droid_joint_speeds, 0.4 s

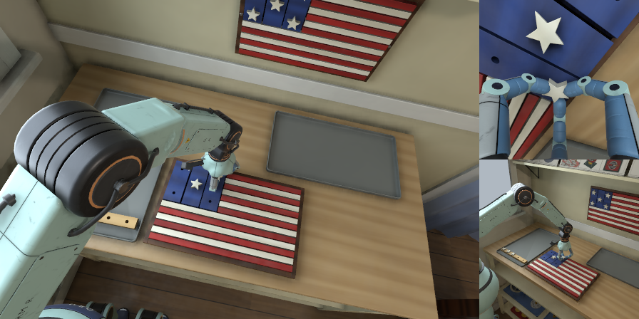R joints 28 51 85 3 41 -25, 506 -273 869, 0 0 -100, 100 -9 0, 19, tips 0 -21 133, 12 8 132, -14 9 131. Torso joints 319. Base. Camera 160 -308 1647, 47 -3 -88, 14 -99 10

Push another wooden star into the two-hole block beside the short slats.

[-0.01, -0.01, 0.00, 0.00, 0.00, 0.01, 0.97, 0.000, 0.000, 0.000, 0.000, 0.000, 0.000, 0.000, 0.000, 0.000, 0.000, 0.000, 0.000, 0.000]
